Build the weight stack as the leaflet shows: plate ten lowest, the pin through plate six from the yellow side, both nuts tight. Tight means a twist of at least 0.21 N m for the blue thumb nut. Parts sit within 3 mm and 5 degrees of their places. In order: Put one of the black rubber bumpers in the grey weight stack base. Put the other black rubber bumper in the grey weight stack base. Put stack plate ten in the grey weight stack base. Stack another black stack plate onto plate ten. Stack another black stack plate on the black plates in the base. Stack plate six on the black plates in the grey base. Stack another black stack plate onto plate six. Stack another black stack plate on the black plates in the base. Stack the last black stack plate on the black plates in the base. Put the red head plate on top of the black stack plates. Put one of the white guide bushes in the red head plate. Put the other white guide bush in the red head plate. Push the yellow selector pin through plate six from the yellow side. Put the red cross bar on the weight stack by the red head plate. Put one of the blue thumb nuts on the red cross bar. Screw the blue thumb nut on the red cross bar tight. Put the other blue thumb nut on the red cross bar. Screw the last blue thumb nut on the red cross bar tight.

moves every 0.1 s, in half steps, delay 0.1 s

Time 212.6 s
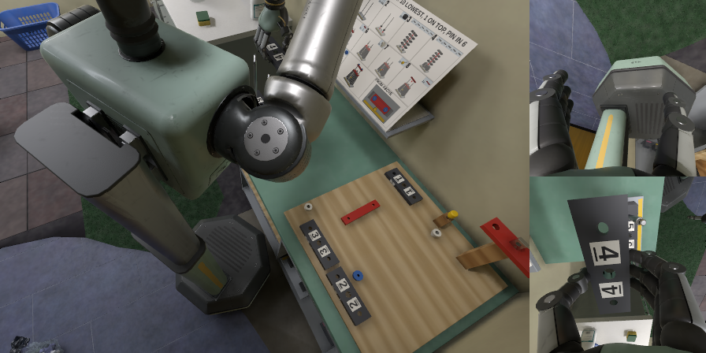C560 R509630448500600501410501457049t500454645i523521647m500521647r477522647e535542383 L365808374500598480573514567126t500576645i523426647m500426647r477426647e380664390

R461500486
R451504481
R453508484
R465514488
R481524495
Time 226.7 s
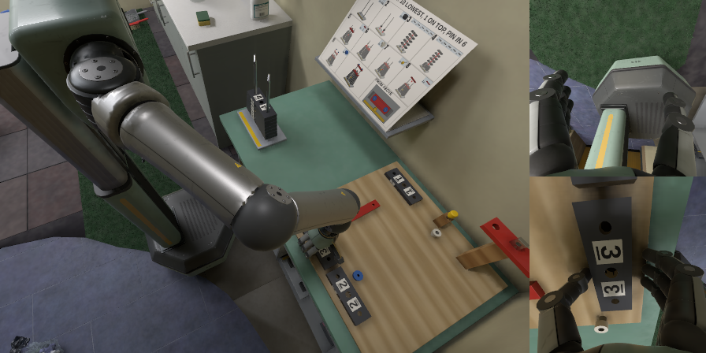C560 R551713307498600499411498455068t500455645i523540647m500541647r477540647e504591283 L343808459490598482597514522126t500576645i523426647m500426647r477426647e363663468

Ri500495500m500495500r500495500
Ri500495500m500495500r500495500
Ri500495500m500495500r500495500
Ri500495500m500495500r500495500
Ri500495500m500495500r500494500
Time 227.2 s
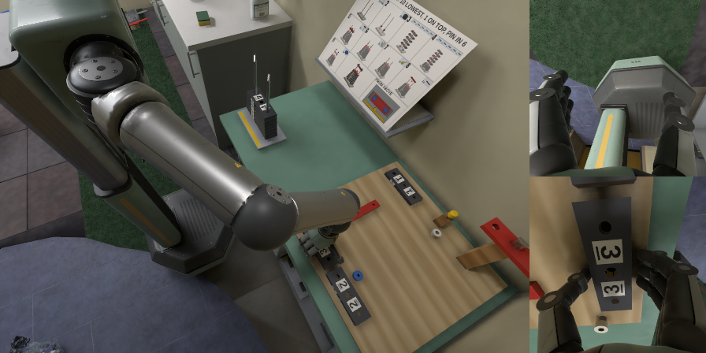C560 R551713307498600499411498455062t500454645i523533647m500534647r477533647e504591283 L343808459490598482597514522126t500576645i523426647m500426647r477426647e363663468

Ri500494500m500495500r500494500
Ri500494500m500494500r500494500
Ri500494500m500494500r500494500
Ri500494500m500494500r500494500
Ri500499499m500494499r500499499
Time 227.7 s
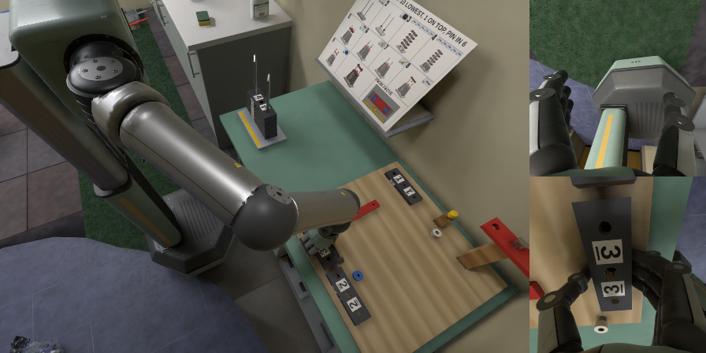C560 R551713307498600499411498455054t500454645i523526647m500526647r477526647e504591283 L343808459490598482597514522126t500576645i523426647m500426647r477426647e363663468

Rm500494499
Rt500510500i500495499m500496499r500494499
Rt500520498i500489498m500492498r500489498
Rt500528495i500485496m500487496r500485496
hold
Rt500527495i500485496m500486496r500484495
hold
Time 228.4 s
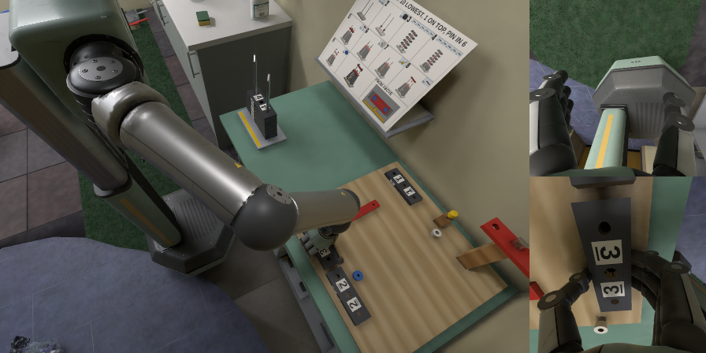C560 R551713307498600499411498455049t500457645i523524647m500523647r477524647e504591284 L343808459490598482597514522126t500576645i523426647m500426647r477426647e363663468

hold
R498492501
R499480503
R498462508
R497446518
R488430538
